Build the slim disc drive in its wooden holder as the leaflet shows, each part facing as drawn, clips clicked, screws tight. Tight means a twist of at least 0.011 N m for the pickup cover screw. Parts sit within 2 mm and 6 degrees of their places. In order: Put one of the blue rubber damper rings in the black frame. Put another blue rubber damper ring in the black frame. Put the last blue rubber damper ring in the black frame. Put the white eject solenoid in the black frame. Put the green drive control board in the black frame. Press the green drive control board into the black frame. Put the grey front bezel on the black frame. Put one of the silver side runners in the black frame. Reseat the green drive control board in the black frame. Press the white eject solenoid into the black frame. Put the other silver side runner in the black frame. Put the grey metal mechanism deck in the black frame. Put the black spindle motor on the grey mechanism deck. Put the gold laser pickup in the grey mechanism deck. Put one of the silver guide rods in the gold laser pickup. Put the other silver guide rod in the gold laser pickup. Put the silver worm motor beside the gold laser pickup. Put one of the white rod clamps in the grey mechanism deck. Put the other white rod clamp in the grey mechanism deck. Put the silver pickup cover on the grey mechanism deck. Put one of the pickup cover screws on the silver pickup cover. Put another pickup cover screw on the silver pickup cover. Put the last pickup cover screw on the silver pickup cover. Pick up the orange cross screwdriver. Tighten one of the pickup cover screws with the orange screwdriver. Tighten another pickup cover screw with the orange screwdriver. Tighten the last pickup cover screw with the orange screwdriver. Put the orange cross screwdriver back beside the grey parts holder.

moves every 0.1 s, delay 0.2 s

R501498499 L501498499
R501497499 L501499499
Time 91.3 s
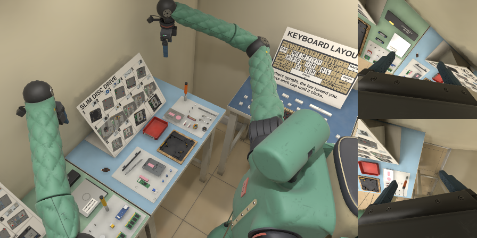C551 R485731552500600500513500599110e599730554 L389724415500600500513500599110e438703302

R501495498
R501493498e497491500 Le499500507
R501490498e498488500
R501487499e498484500 Le499497506
R502486499e498483500 Le499499506
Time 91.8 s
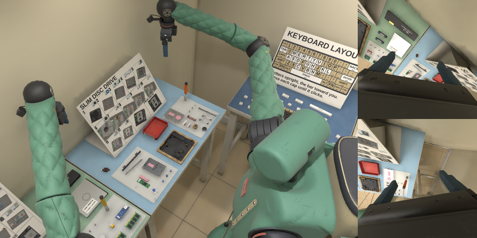C551 R485729552500600500513500599110e599728554 L389724415500600500513500599110e438701302

R501484499e497480500 Le498497506
R501481498e497478500 Le498495505
R501479498e497476500 L501499498e498494505
R501479498e498476500 Le498494505
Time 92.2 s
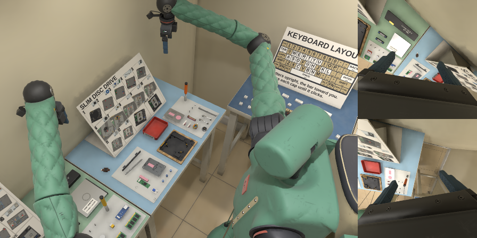C551 R485723552500600500513500599110e599722554 L389724415500600500513500599110e437699301

R501477499e497474500 Le498493506
R501476499e497472500 Le499493505
R501476499e497472500 Le499493506
R501476498e496474500 Le499493506
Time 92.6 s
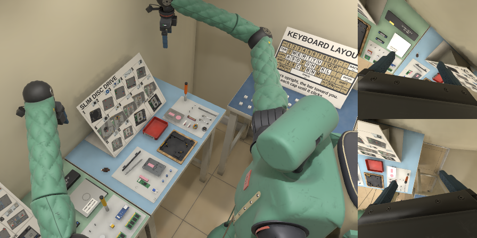C551 R485715552500600500513500599110e599713554 L389724415500600500513500599110e437695299

R501474498e496474500 Le499493507
R501475499e496475500 Le499494507
R501479499e496477500 Le499495507
R501482498e497479500 Le499495507
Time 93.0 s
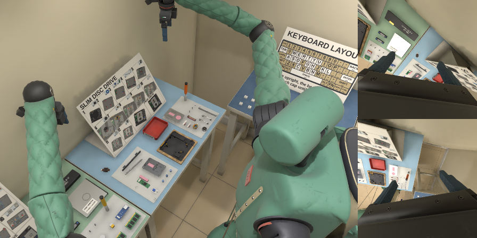C551 R485705552500600500513500599110e599704554 L389724415500600500513500599110e436691298

R501480498e497478500 Le499494507
R502481499e497478500 Le499494507
R502483499e498479500 Le499495507
R501484498e498479500 Le499494507
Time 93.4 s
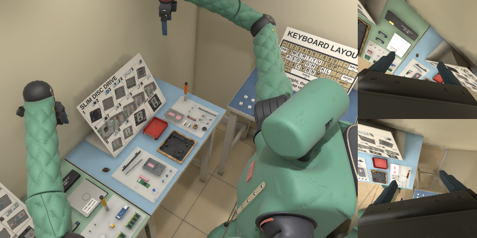C551 R485697552500600500513500599110e599697554 L389724415500600500513500599110e436688298

R501486498e497481500 L501497499e499494508
R501489498e497484500 Le500497508
R501491499e497488500
R501494499e496490500
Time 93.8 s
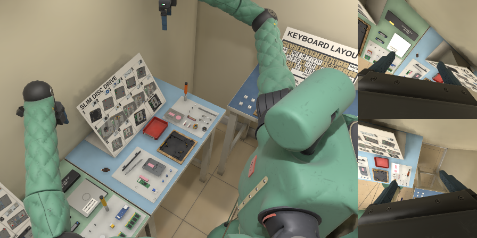C551 R485692552500600500513500599110e599691554 L389724415500600500513500599110e436684297

hold
hold
hold
L501498497
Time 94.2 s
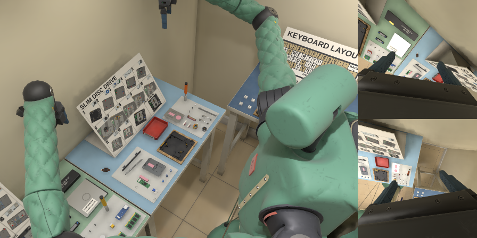C551 R485691552500600500513500599110e599690554 L389724415500600500513500599110e436684297

L500498495 B500500498
L499498492500499500500 B500500495
L499498489500498500500 B500500493
L498498485500498500500 B500500491
L496498480500498500500 B500500488
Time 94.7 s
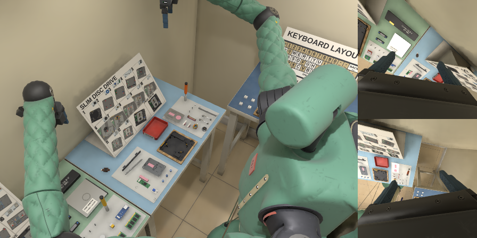C551 R487691553500600500514500599110e601690554 L389724415500600500513500599110e435684297

L495498477500497500500 B500500485
L494498475500496500500 B500500483
L494498472500496500500 B500500481
L493498469500496500500 B500500480
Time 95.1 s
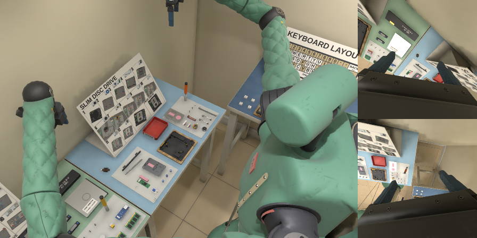C551 R495691558500600500518500598110e610690553 L389724414500600500513500599110e433685296

L493498467500496500500 B500500478
L493498467500496500500 B500500478
L492498465500495500500 B500500477
L492499464500495500500 B500500476
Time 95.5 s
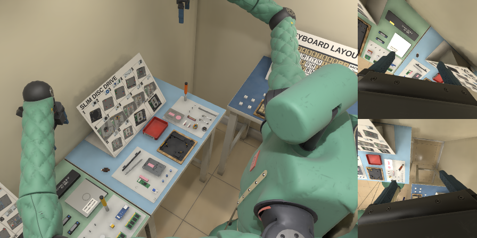C551 R508691563500600500524500597110e622690552 L389724414500600500513500599110e429685295

L492499464500495500500 B500500475
L492498464500495500500 B500500475
L492498465500495500500 B500500476
L491498465500496500500 B500500477
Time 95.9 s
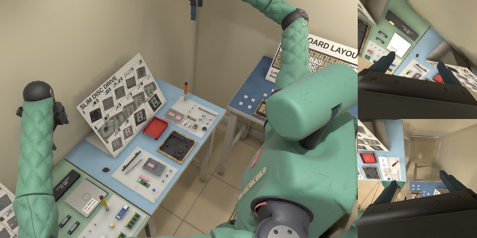C551 R523691569500600500531500595110e635691550 L389724415500600500513500599110e426686294

L492499467500496500500 B500500478
L492499468500496500500 B500500479
L494499471500496500500 B500500481
L494498474500496500500 B500500482
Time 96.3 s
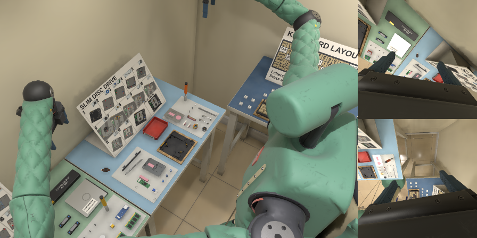C551 R537691573500600500537500593110e648691547 L389724415500600500513500599110e423686293

L495499477500497500500 B500500484
L496499480500498500500 B500500486
L496499483500498500500 B500500489
L497498486 B500500491
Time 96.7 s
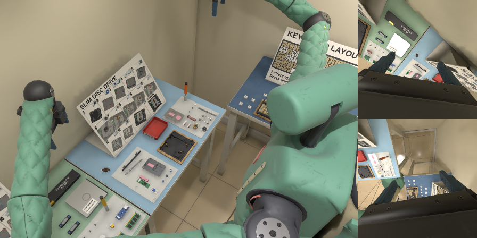C551 R547691576500600500542500591110e657691544 L389724415499600500513500599110e421687293

L498499490500499499500 B500500494
L500499495
L500499497500499500500
hold
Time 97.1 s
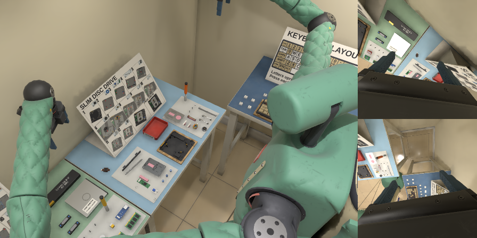C551 R551691577500600500543500590110e660690543 L389724415500600500513500599110e420687293

hold
L501498499
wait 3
L505500498
L511501497500501500500
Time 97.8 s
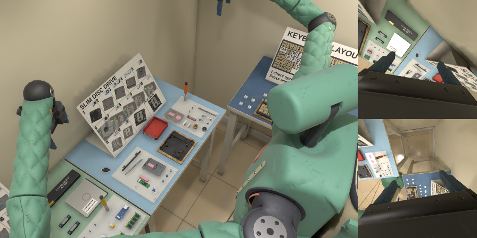C551 R551691577500600500543500590110e660691543 L389724415500600500513500599110e420687293

L519503495500502500500
L525505493500503500496
L531507492500504500500
L536507492500504500494
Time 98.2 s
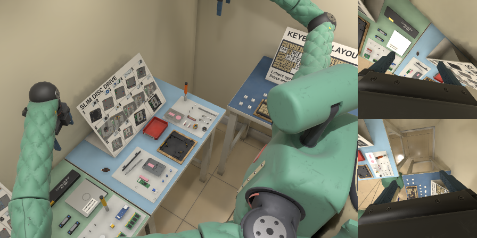C551 R551691577500600500543500590110e660691543 L396726414500600500515500599110e420688290

L539507492500505500500
L539508491501505499500
L539509491501504499500
L539509491500504499496
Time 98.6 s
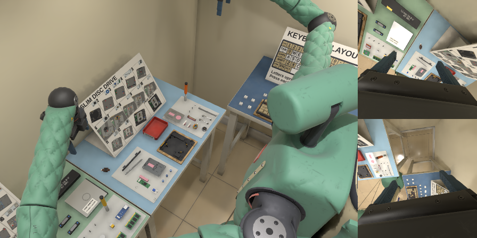C551 R551691577500600500543500590110e660690543 L411729411499600500522500598104e421691285

L539507492500505500500
L539508492500505500497e500504499
L538510492500504500500
L537512493500504499496
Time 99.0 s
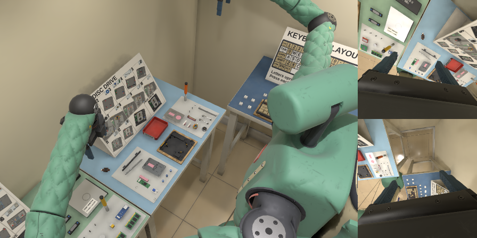C551 R551691577500600500543500590110e660691543 L428733408499600500528500596097e422693282

L536512495500504499500
L535515495500504499495
L534516496500504500500
L535517497500504500496
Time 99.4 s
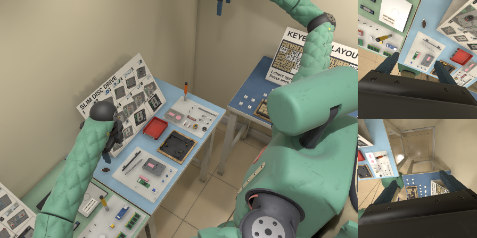C551 R551691577500600500543500590110e660691543 L442739406500600500533500594088e422696282

L535517497500504500500
L535517497500504499497
L532515497500504499500
L527512498500503500500
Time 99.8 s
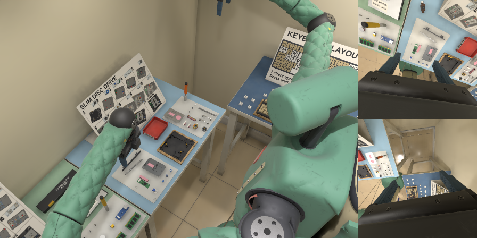C551 R551691577500600500543500590110e660691543 L457747406500600500539500592081e422701285

L520508498500502500500e499504509
L513505498
L506502498500501500500
L503501498500501500503
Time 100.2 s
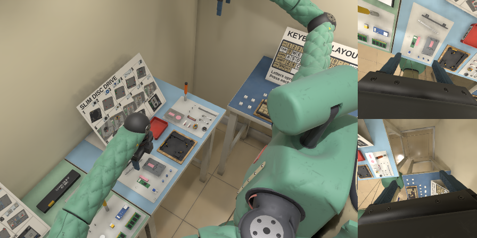C551 R551690577500600500543500590110e660690543 L465751405500600500542500591081e421703287

hold
hold
hold
L500498498500500500496
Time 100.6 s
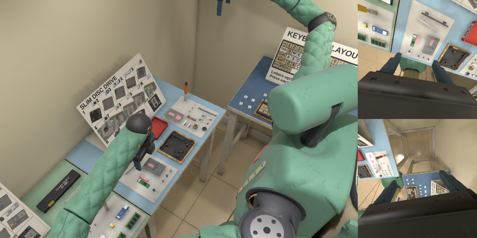C551 R551691577500600500543500590110e660690543 L466752405500600500543500590084e421703288

hold
hold
hold
hold
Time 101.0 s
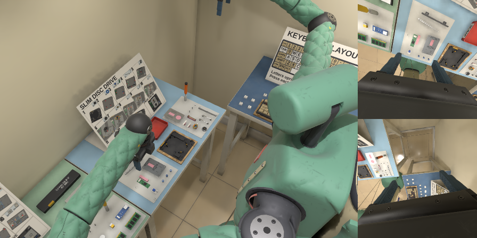C551 R551691577500600500543500590110e660690543 L466751405500600500543500590080e421703287

hold
L501498498
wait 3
L503502499501500500503
L505506499501501500491
L509511498500502500500
L514516498500503500486
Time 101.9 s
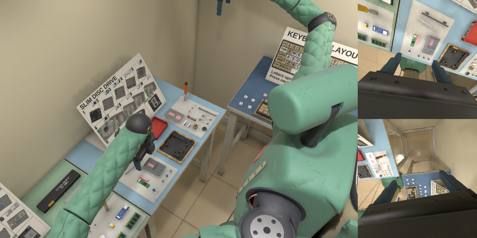C551 R551691577500600500543500590110e660690543 L467752405500600500543500590081e421704287

L517522498500503500500
L519526498500504500492
L520526498500504500500
L520524498500504500493
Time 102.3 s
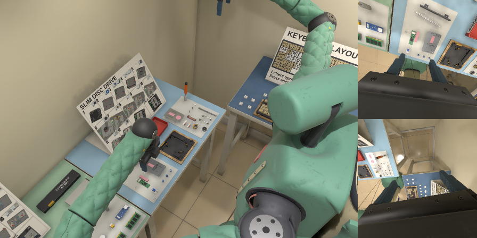C551 R551691577500600500543500590110e660690543 L472760405500600500546500589054e422709290

L519523498500504500500
L516519499501503500500
L512513499500502500500
L508507499500501500500
